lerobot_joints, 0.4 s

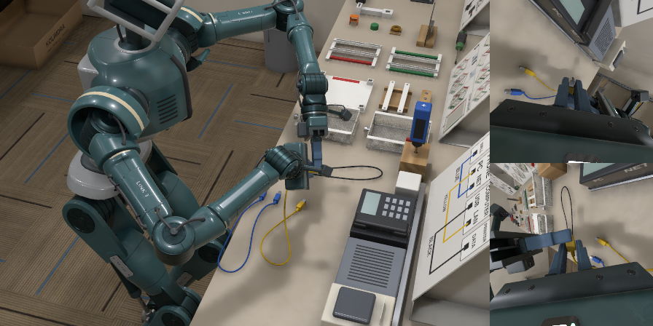R joints 63 37 -65 105 -93 55 -133, 471 2 152, 14 75 -65, 25 -66 -71, 18. L joints 94 40 -103 106 -86 35 -96, 491 17 154, 25 -66 -71, 25 -66 71, 12. Torso joints 345. Base. Camera 753 -1365 1293, -24 74 -63, 95 31 0
{"right_j1.pos": 62.6, "right_j2.pos": 37.4, "right_j3.pos": -65.1, "right_j4.pos": 105.4, "right_j5.pos": -92.5, "right_j6.pos": 55.2, "right_j7.pos": -133.4, "right_grip.pos": 16, "left_j1.pos": 94.3, "left_j2.pos": 40.3, "left_j3.pos": -102.6, "left_j4.pos": 106.4, "left_j5.pos": -85.5, "left_j6.pos": 34.8, "left_j7.pos": -95.8, "left_grip.pos": 11, "t1.pos": 345.0, "forward.pos": 0.0, "left.pos": 0.0, "turn_left.pos": 0.0}

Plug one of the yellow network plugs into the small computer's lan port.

{"right_j1.pos": 62.6, "right_j2.pos": 37.4, "right_j3.pos": -65.1, "right_j4.pos": 105.4, "right_j5.pos": -92.5, "right_j6.pos": 55.2, "right_j7.pos": -133.4, "right_grip.pos": 0, "left_j1.pos": 94.3, "left_j2.pos": 40.3, "left_j3.pos": -102.5, "left_j4.pos": 106.4, "left_j5.pos": -85.5, "left_j6.pos": 34.8, "left_j7.pos": -95.9, "left_grip.pos": 24, "t1.pos": 345.0, "forward.pos": -0.1, "left.pos": 0.0, "turn_left.pos": 0.0}
